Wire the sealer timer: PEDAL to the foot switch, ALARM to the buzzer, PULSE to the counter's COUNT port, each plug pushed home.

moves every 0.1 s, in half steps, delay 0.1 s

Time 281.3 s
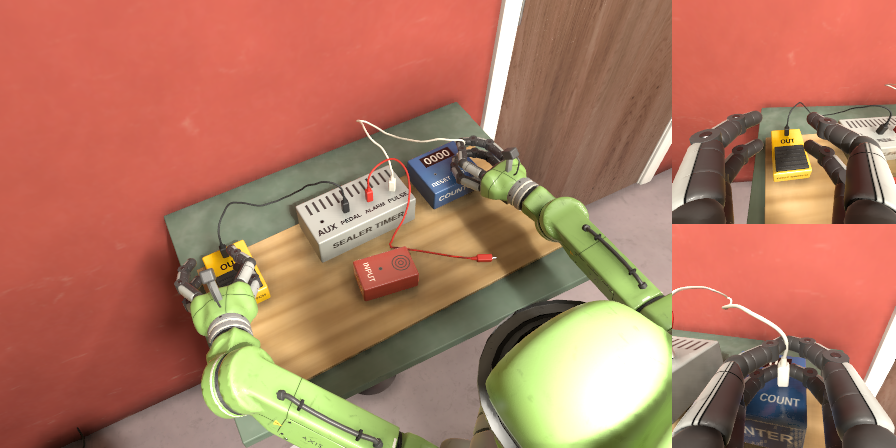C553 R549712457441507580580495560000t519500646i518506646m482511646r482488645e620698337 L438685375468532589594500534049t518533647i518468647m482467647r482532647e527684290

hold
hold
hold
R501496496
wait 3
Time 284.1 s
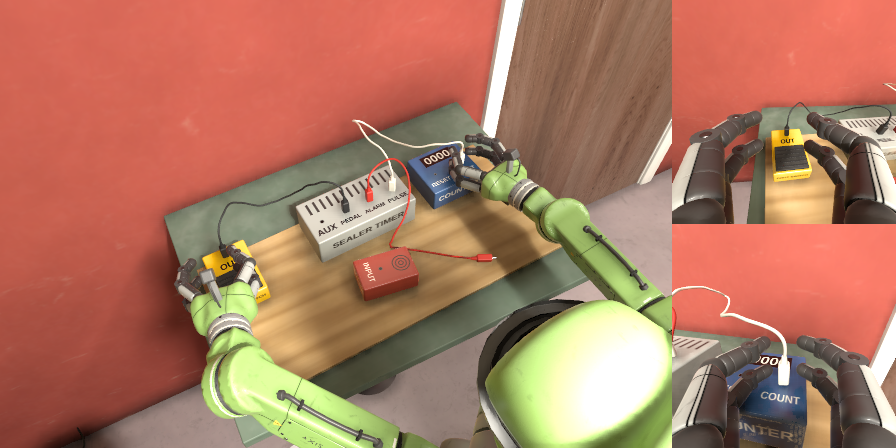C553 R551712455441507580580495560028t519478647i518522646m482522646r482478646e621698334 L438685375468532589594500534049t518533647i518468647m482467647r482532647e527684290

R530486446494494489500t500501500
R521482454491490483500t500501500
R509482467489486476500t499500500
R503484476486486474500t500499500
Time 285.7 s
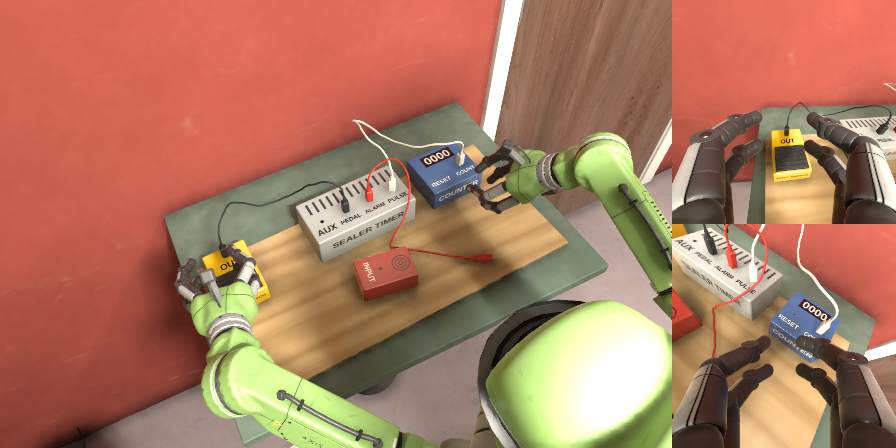C553 R555708428447573543542478588027t519479647i518521646m482521646r482479646e621681334 L438685375468532589594500534049t518533647i518468647m482467647r482532647e527684290

R492506471483486474500
R493508469483486474500
R495508471486486474500
R495510471486486474500
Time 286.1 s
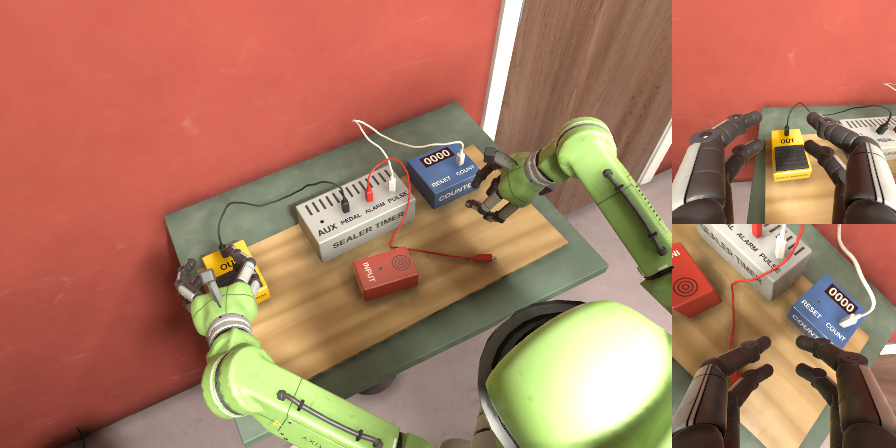C553 R554710422457584531531481593027t519479647i518521646m482521646r482479646e619678339 L438685375468532589594500534049t518533647i518468647m482467647r482532647e527684290

R493510469486486474500
R496510469485486475500
R496512469485486475500
R493522466485486472500
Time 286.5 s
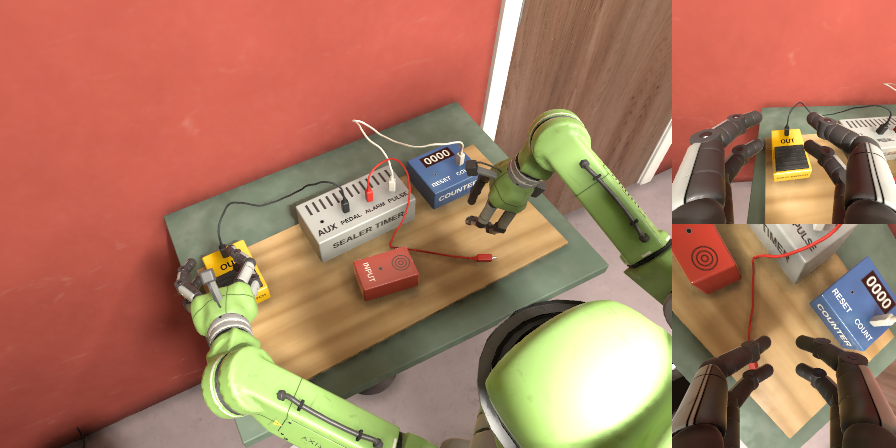C553 R553713415473595517516487598027t519479647i518521646m482521646r482479646e613673345 L438685374468532589594500534049t518533647i518468647m482467647r482532647e527684290

R489532465485486472500
R484542464486486474500
R483546465486486477500
R488536475489490482500
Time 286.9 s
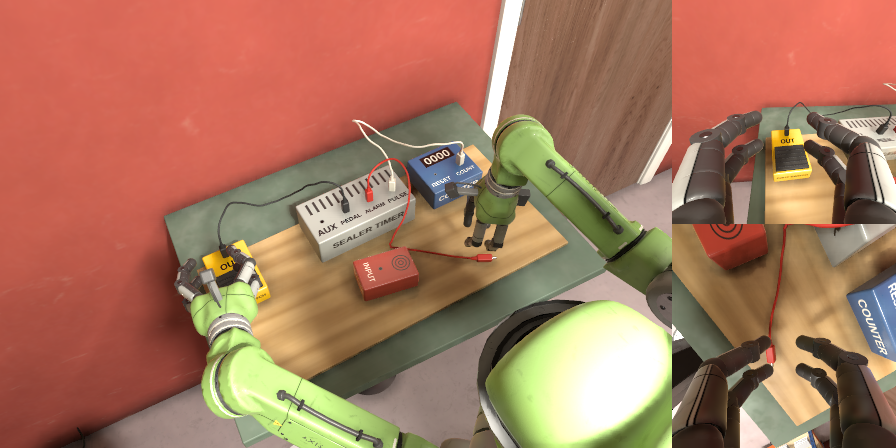C553 R551719408490599506505494600027t519479647i518521646m482521646r482479646e608671348 L438685374468532589594500534049t518533647i518468647m482467647r482532647e527684290

R492520485494494489500
R498508490497498494500
R501502496
hold
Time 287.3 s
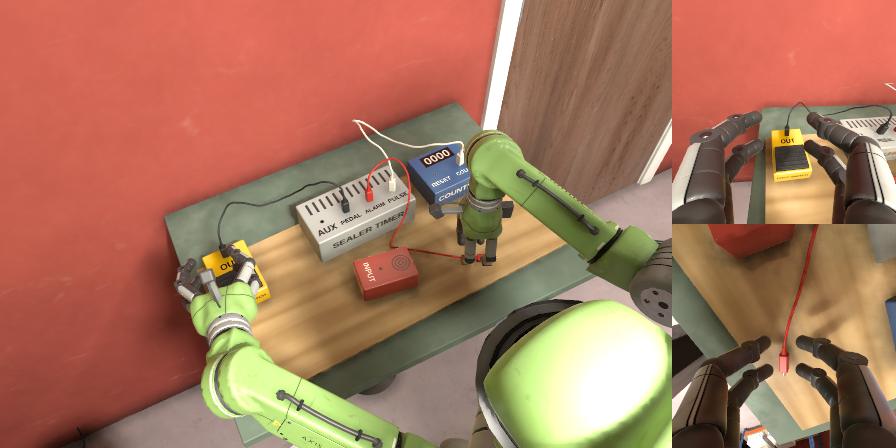C553 R549725404500600500500500600027t519479647i518521646m482521646r482479646e604671350 L438685375468532589594500534049t518533647i518468647m482467647r482532647e527684290

hold
R503502500
R501508499
R500516500500500497500
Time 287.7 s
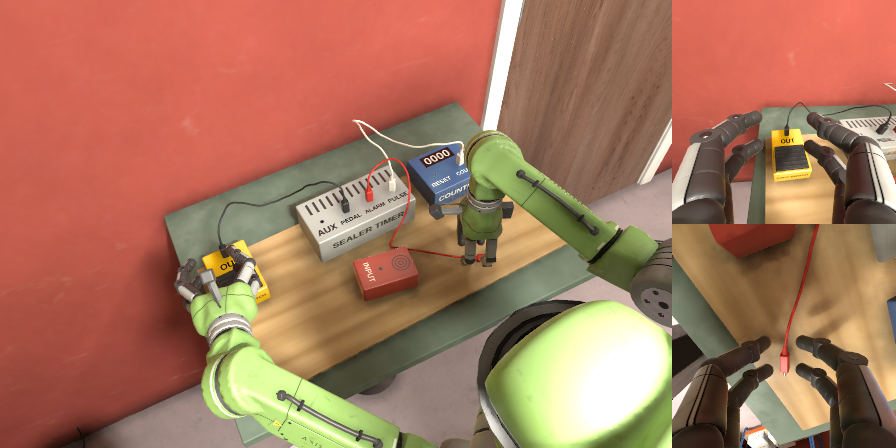C553 R549726404500600500500500600027t519479647i518521646m482521646r482479646e604671350 L438685374468532589594500534049t518533647i518468647m482467647r482532647e527684290

R501520501
R503524500500500497500
R503522500
R501516499501500499500
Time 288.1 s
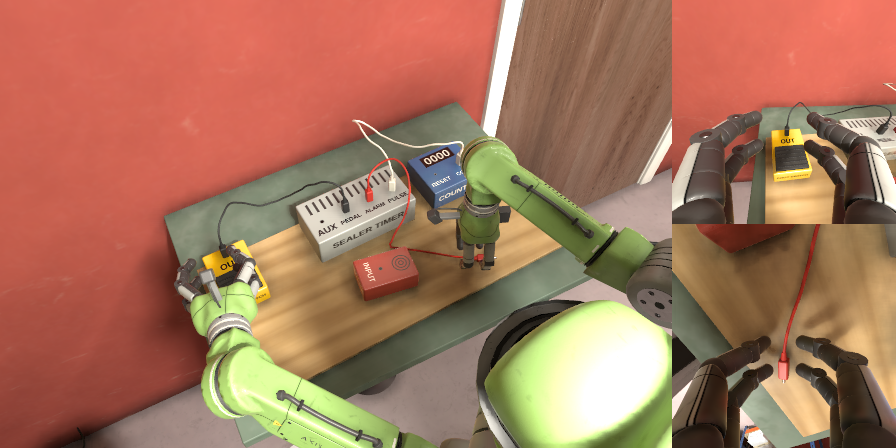C553 R549730404502600500500500600027t519479647i518521646m482521646r482479646e603672351 L438685374468532589594500534049t518533647i518468647m482467647r482532647e527684290

R500508500501500499500
R501504499
Rt499500500
hold
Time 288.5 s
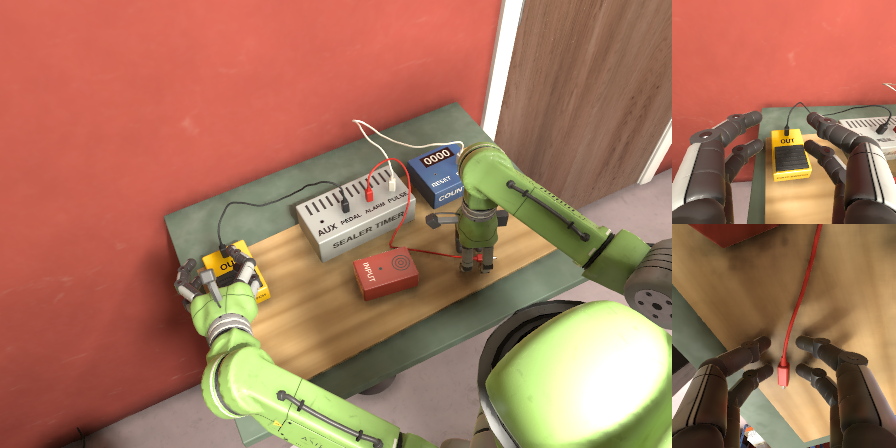C553 R549732404503600500500500600027t519479646i518521646m482521646r482479646e603673351 L438685374468532589594500534049t518533647i518468647m482467647r482532647e527684290

hold
R504506498i500500501
R504510498t500502500i500498500m500498500r500502500
Rt500504499i500495499m500494499r500506499
Rt500511497i500484495m500484495r500516495
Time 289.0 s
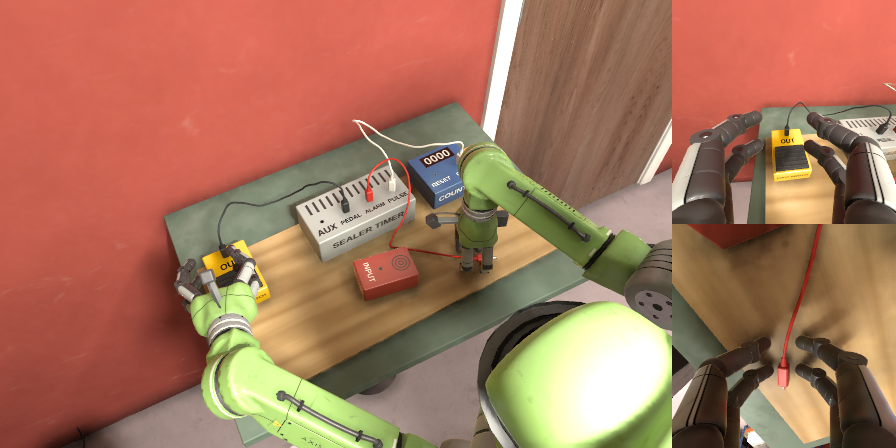C553 R548732404502600500500500600026t518479646i518521646m482519646r482481646e603673351 L438685374468532589594500534049t518533647i518468647m482467647r482532647e527684290

Rt500518493i500475489m500476489r500524489
Rt500521492i500474488m500475488r500524488
Rt500522489i500474485m500468481r500532481
Rt500520490i500475485m500467481r500533481
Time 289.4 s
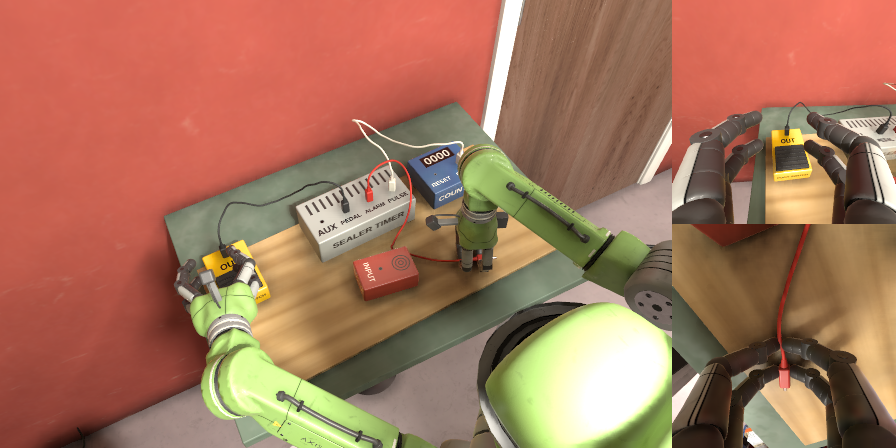C553 R549733404503600500499500600000t518490643i518505641m482512644r482488643e603673351 L438685374468532589594500534049t518533647i518468647m482467647r482532647e527684290

hold
Rt500520490i500475485r500533481
Rm500466480
Rt500520489
R503500500i500474484r500534480
R503488500t500521489
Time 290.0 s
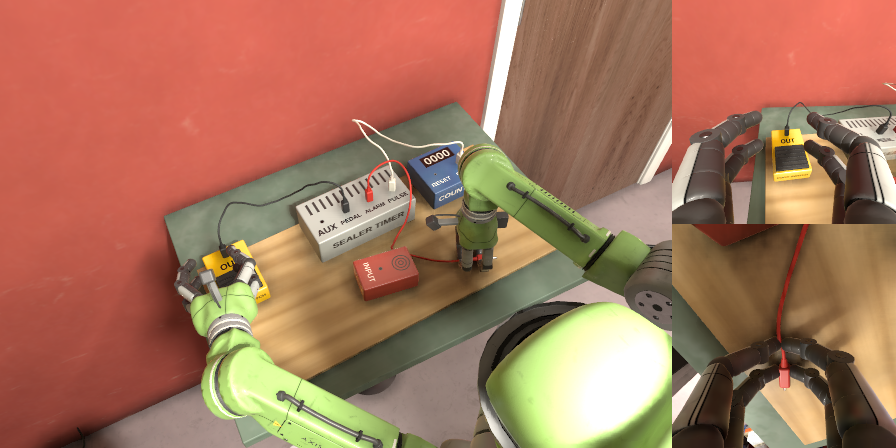C553 R549733404503600500499500600000t519491643i518505641m482512644r482488644e603673351 L438685374468532589594500534049t518533647i518468647m482467647r482532647e527684290

R501470499501500501500
R493454496502500510500m500465479r500534479e507494495
R483448492501502520500t500521488i500473483r500535479
R480456490500502527500
